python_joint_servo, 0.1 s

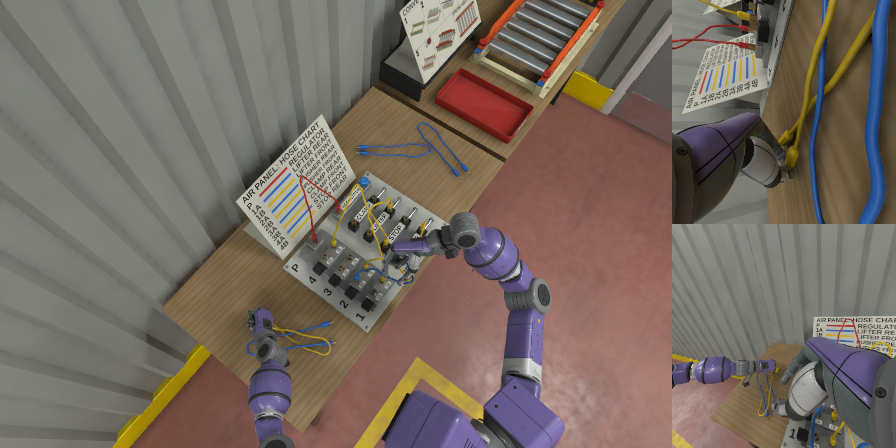R joints 100 59 -33 95 109 -83 32, 500 -202 1192, -23 64 -73, 94 34 0, 13, tips 15 27 124, 15 67 125, 7 43 74, -10 40 66. L joints 103 24 -100 58 31 -26 7, 756 153 835, 58 43 -69, -59 81 0, 0, tips 15 -39 124, 16 -55 126, 6 -44 72, -10 -40 63. Torso joints 409. Base. Camera 265 149 2370, 34 -26 -90, -63 -77 -2
right.servo_j([1.737, 1.030, -0.583, 1.661, 1.901, -1.443, 0.563])
right.gripper.move(0.013)
right.move_thumb(0.015, 0.027, 0.124)
right.move_index(0.015, 0.067, 0.125)
right.move_middle(0.007, 0.043, 0.074)
right.move_ring(-0.010, 0.040, 0.066)
left.servo_j([1.791, 0.416, -1.752, 1.004, 0.540, -0.445, 0.129])
left.gripper.move(0.000)
left.move_thumb(0.015, -0.039, 0.124)
left.move_index(0.016, -0.055, 0.126)
left.move_middle(0.006, -0.044, 0.072)
left.move_ring(-0.010, -0.040, 0.063)
torso.move(0.409)
base.move(0.000, 0.000, 0.000)

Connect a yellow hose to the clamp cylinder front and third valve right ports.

right.move_thumb(0.015, 0.026, 0.124)
right.move_middle(0.007, 0.044, 0.074)
right.move_ring(-0.010, 0.040, 0.065)
left.servo_j([1.794, 0.441, -1.755, 1.016, 0.550, -0.433, 0.117])
left.gripper.move(0.001)
left.move_thumb(0.017, -0.055, 0.120)
left.move_index(0.019, -0.039, 0.120)
left.move_middle(0.006, -0.044, 0.069)
left.move_ring(-0.010, -0.040, 0.060)
